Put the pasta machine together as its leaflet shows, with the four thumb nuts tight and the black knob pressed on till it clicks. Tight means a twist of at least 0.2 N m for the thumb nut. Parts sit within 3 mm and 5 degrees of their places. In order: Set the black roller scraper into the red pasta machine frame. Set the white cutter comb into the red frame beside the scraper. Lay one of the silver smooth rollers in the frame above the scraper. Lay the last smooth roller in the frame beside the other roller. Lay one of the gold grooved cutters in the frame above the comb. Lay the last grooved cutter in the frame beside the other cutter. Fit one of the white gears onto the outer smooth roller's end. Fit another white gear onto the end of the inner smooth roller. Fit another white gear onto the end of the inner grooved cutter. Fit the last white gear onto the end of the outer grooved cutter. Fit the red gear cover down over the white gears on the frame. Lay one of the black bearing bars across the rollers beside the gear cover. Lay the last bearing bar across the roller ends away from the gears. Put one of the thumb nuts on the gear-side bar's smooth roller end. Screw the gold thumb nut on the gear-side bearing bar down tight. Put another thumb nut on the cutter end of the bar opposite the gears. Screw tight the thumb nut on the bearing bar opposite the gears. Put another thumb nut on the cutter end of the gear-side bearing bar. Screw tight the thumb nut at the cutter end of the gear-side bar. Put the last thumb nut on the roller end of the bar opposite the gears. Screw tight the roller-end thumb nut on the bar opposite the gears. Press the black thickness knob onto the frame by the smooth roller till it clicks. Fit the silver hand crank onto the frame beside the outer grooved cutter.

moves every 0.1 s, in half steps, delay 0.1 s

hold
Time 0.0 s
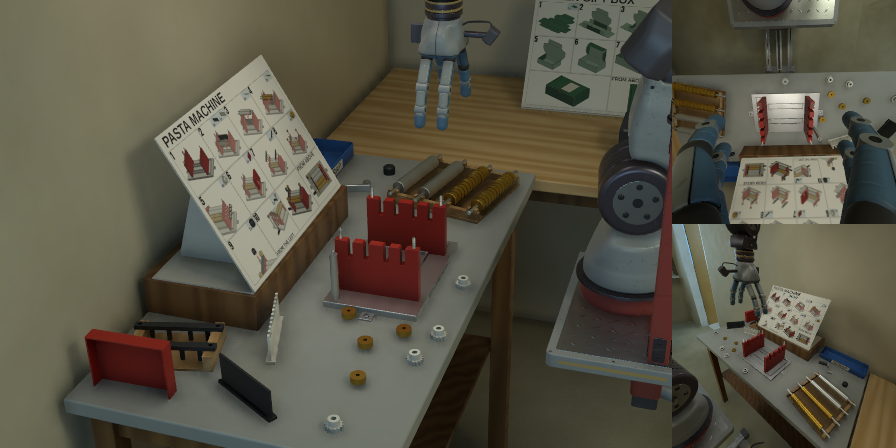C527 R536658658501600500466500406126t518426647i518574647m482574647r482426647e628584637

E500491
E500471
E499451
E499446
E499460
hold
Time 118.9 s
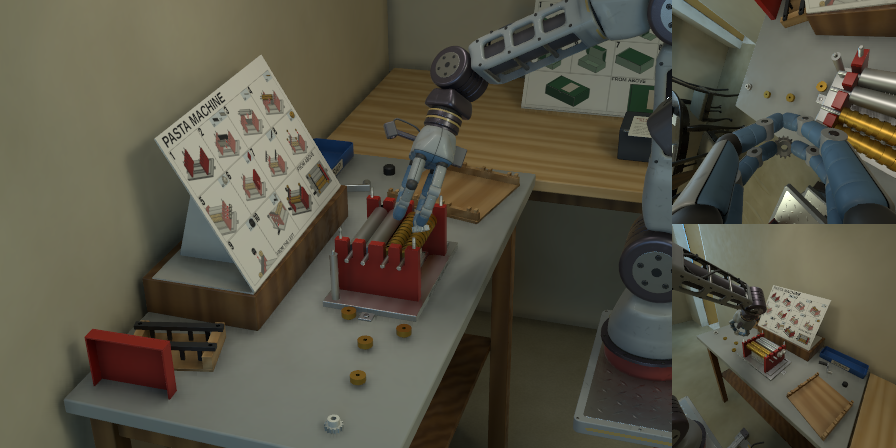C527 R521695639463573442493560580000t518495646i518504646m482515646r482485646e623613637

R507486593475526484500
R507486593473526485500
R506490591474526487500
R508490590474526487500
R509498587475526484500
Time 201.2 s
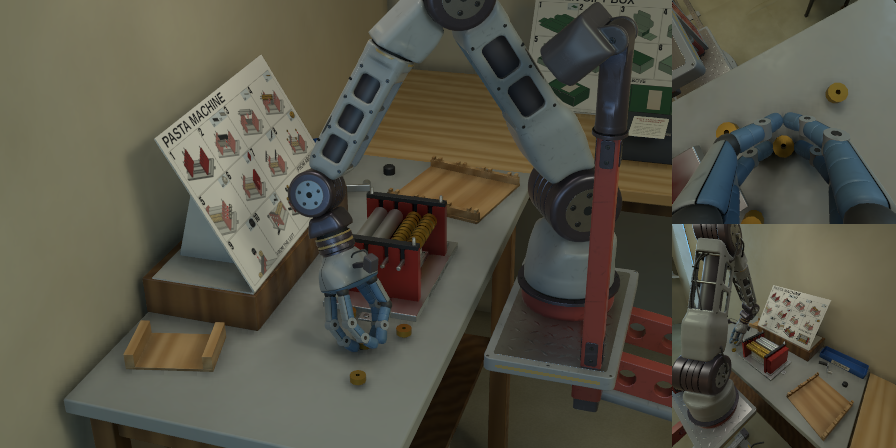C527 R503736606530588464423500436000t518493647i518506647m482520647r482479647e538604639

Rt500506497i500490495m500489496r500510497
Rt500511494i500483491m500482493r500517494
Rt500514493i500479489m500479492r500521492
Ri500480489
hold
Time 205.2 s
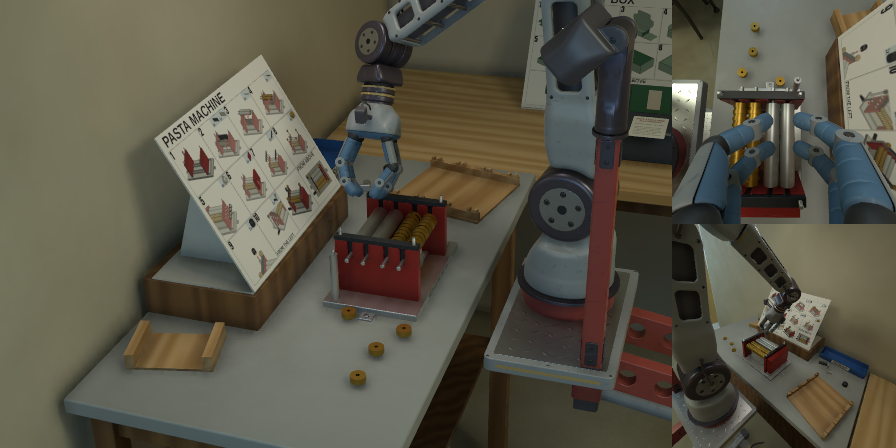C527 R504698661485589456405499531025t518479647i518520647m482520647r482479647e582591653

R500516396498494501500m500502500
R503524397498492501500
R502530400498492501500
R501534401500494500500
R502538402498494501500
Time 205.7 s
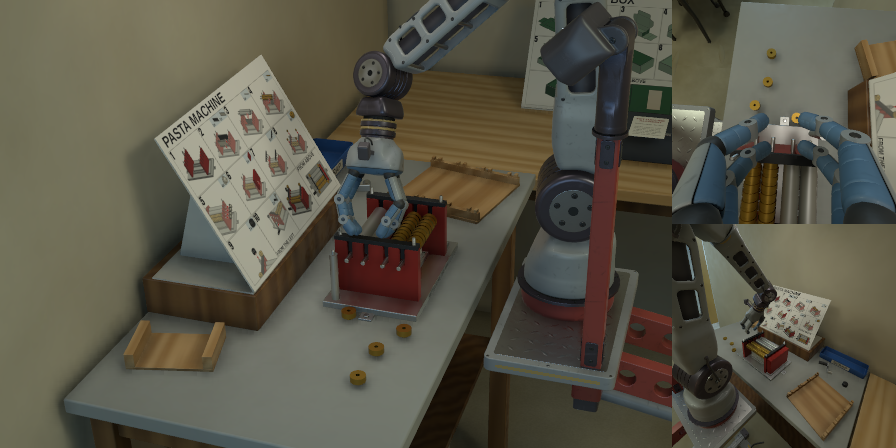C527 R504704634488589455403500525032t518476647i518524647m482524647r482477646e586590650

R503544404498494501500
R502550407498494501500
R502556411498494501500
R502564418497494499500
R500566436499496498500
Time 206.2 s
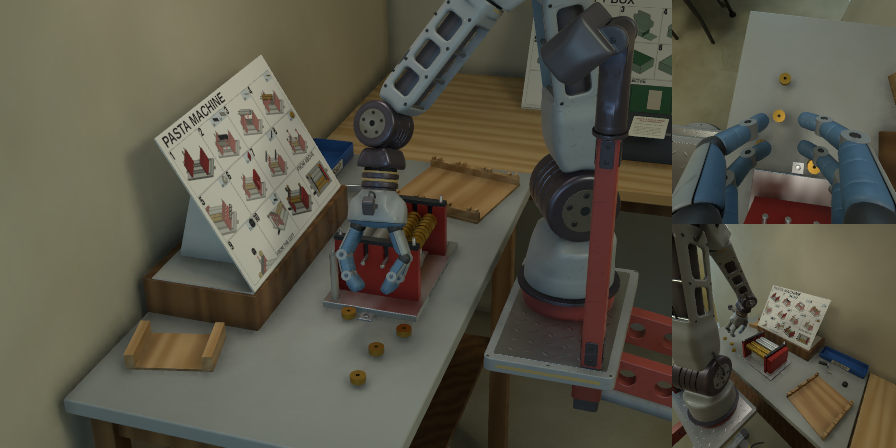C527 R505718608491588454402500519032t518476647i518524647m482524647r482477646e573592646

R500564456500496500500
R500550477
R499536491
R499518498
hold
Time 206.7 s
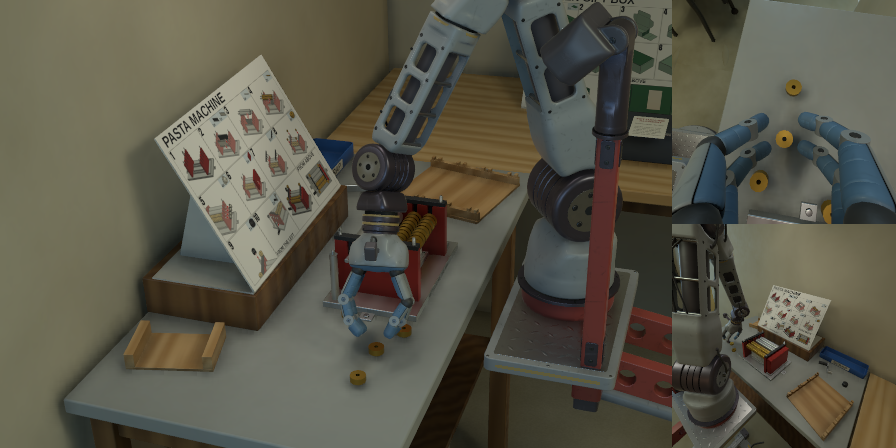C527 R505729602492588454401500517032t518476647i518524647m482524647r482477646e561594643

R500500500
hold
R500502500
R501510497
R500522496
R500532493
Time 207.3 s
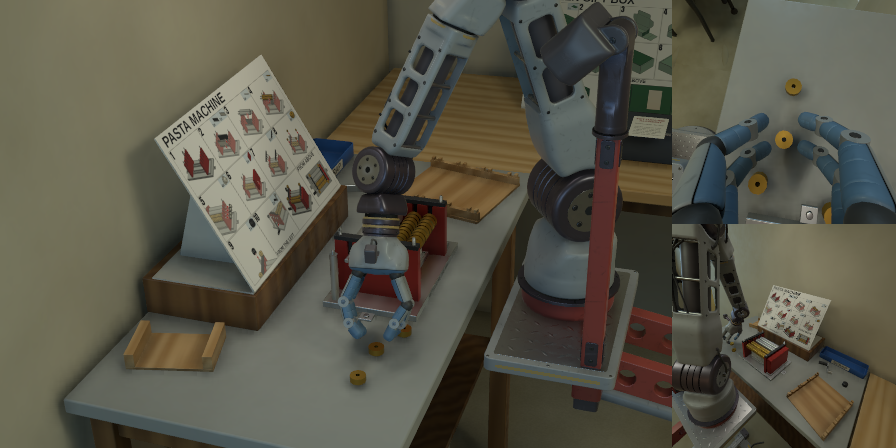C527 R505730601492588454401500517032t518476647i518524647m482524647r482477646e560595642

R500534493
R500526496
R501516497
R502508499
hold
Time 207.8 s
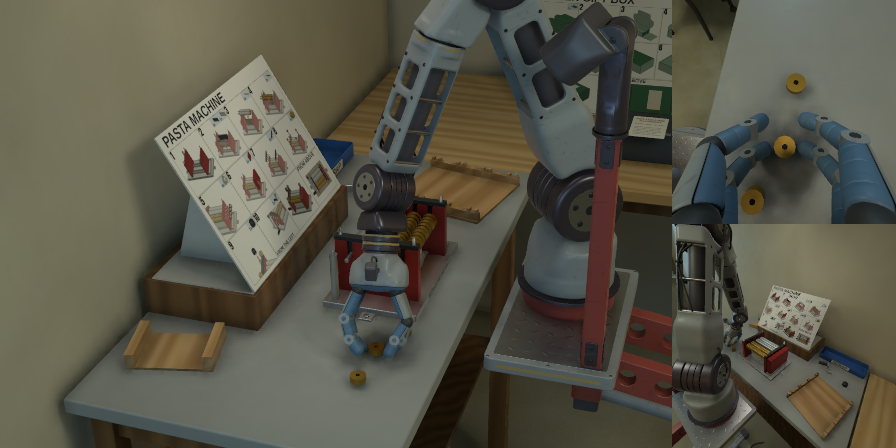C527 R505737600492588454402500517032t518476647i518524647m482524646r482477646e553597640

Rr500499501
hold
R500506500t500503500i500498500m500499500r500500501
R499502498t500506500i500495500m500495500r500503501
R499498498t500506500i500495500
Rt500506500i500495500r500504501
R499500498t500506500i500495500m500495500r500505500
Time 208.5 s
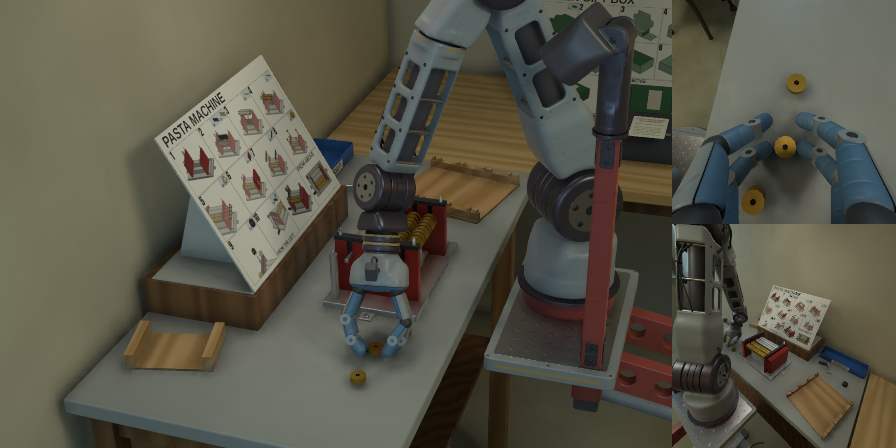C527 R505736600492588454402500517023t518481647i518520647m482521646r482478647e553597640

Rt500506500i500495500r500505500
Rt500506500i500495500m500499500r500506500
Rt500506500i500494500m500501500r500501500
Rt500506500i500494500
Rt500505500i500494500
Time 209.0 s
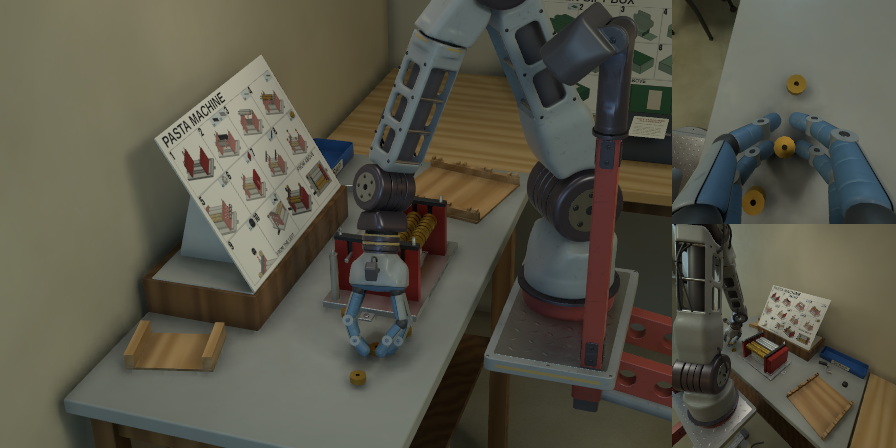C527 R505736600492588454401500517004t518492647i518512647m482520647r482481647e553597640

Ri500494500
Rt500502499i500498499m500497499r500503499
Rt500505497i500493496m500492497r500509497
Rt500510495i500487493m500485495r500515495
Rt500514493i500481490m500479492r500521492
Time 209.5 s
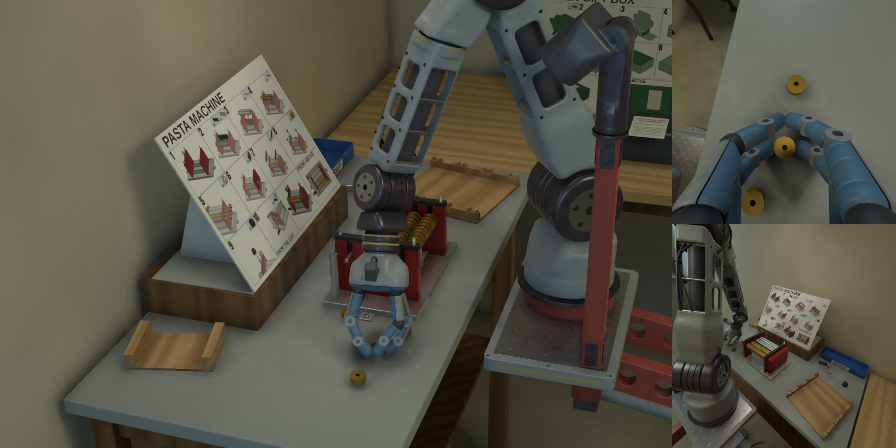C527 R505736600492588454402500517000t518495647i518508647m482519646r482482647e553597640

Rt500513493m500480492
hold
hold
R501480502
R500458504
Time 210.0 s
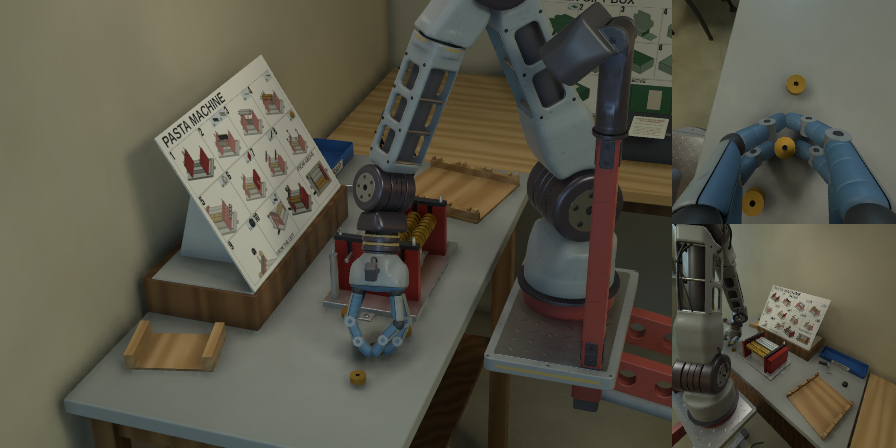C527 R505735600492588454401500517000t518497646i518507646m482518646r482483646e554597640

R500434516500502500500
R498422529500504500500
R499410542500504500500
R498408552500506500500
R499414563500506500500
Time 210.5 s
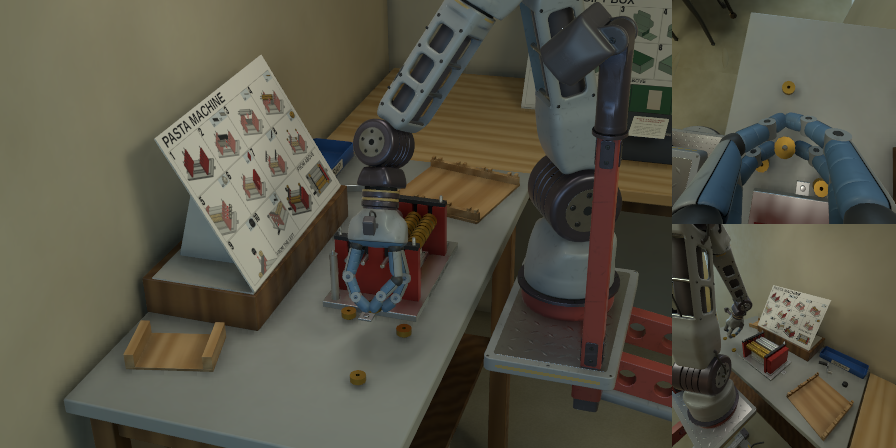C527 R505717607490588454402500520000t518497646i518507646m482518646r482483646e571592646

R498422573499506498500
R498436584499506498500
R496450594502506499500
R498466600502506499500
R496478606502506499500
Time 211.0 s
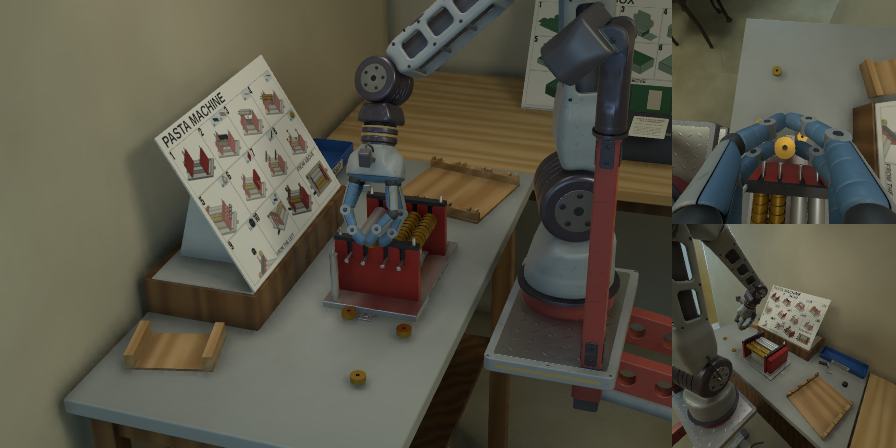C527 R504699630488588454403500526000t518497646i518507646m482518646r482483646e589590649

R496488610500506500500
R496492610500506500500
R498496609502504499500
R497496608502504499500
R495496609502506499500
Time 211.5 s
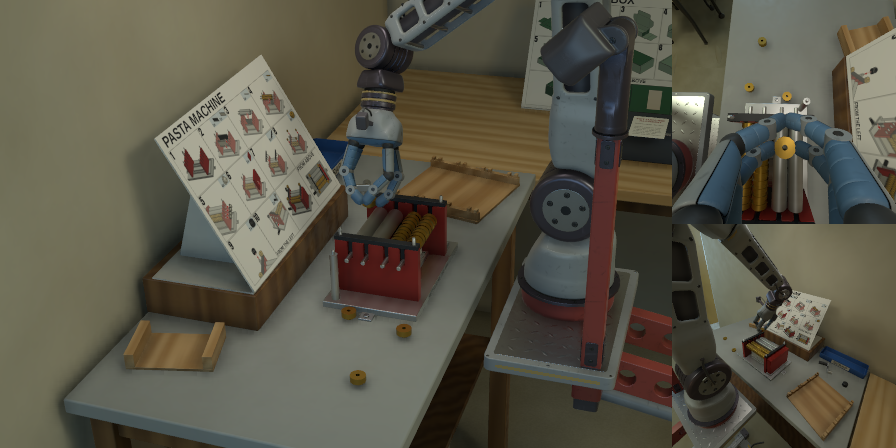C527 R504696659486588455405500531000t518497646i518507646m482518646r482483646e584591652

R495498609502506499500
R496508594500504500500
R498520573500504500500
R497530543
R497530518
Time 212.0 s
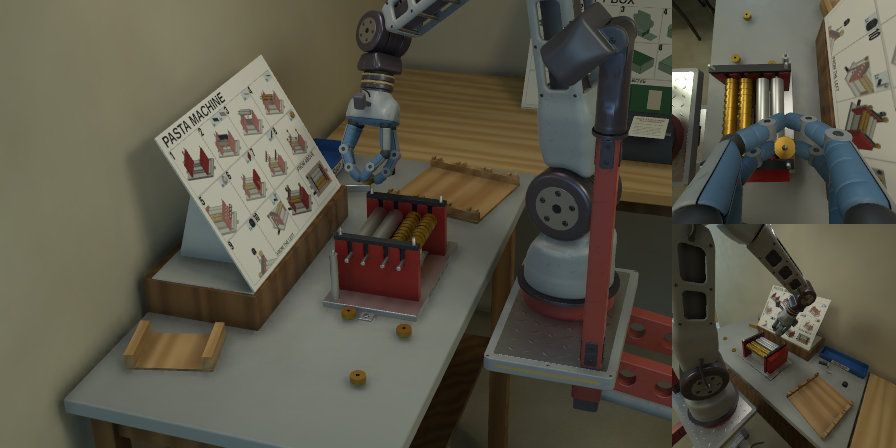C527 R503699680484588455406501535000t518497646i518507646m482518646r482483646e576592660

R498520504
R500508500
hold
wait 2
R503500505
R503500510498500501500
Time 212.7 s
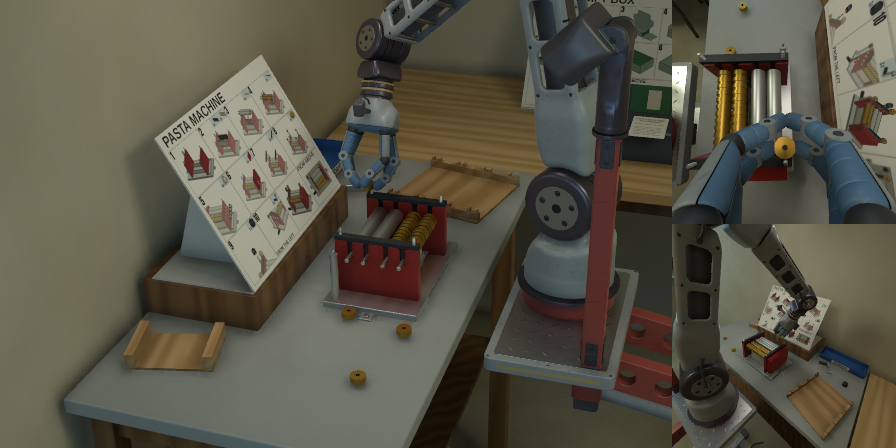C527 R503702680484588456406500535000t518497646i518507646m482518646r482483646e574592661

R504500511497500502500
R504500511497500502500
R505500513497500502500
R504500511497500502500
R504500511
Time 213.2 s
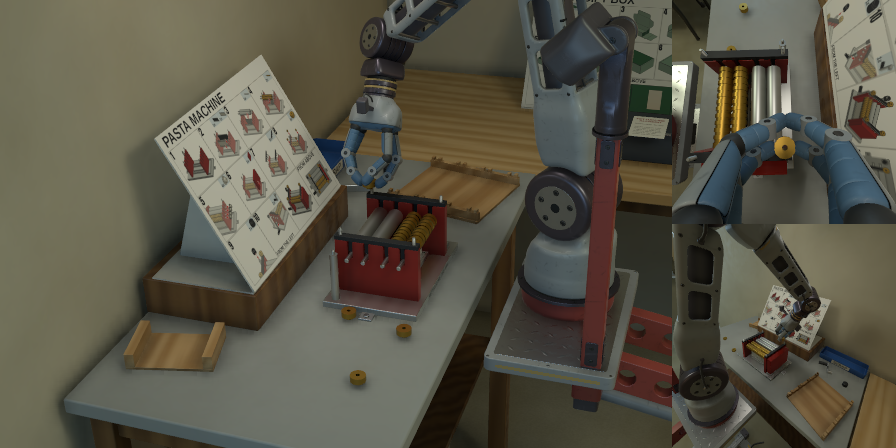C527 R504702683482587453406500535000t518497646i518507646m482518646r482483646e574592663

R504502511
R504504511
R503504510
R502504508
R502506503
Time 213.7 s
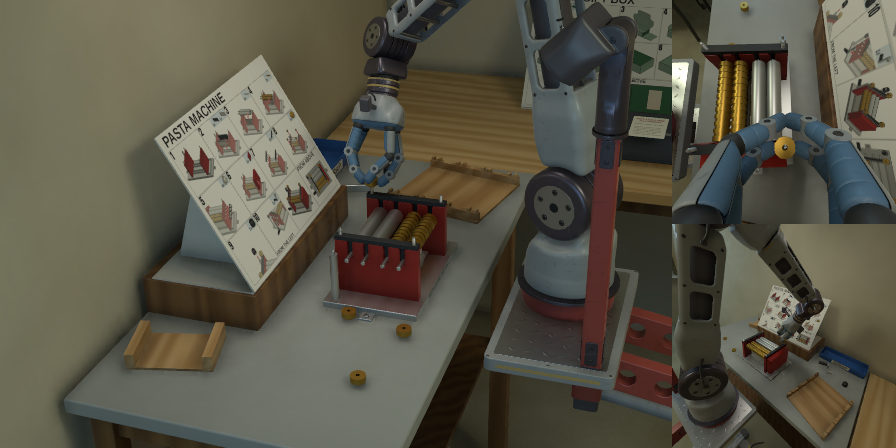C527 R505702686482586453406500535000t518497646i518507646m482518646r482483646e573593664

R501508502
R500510500
R500512500
R500512500
R500512500
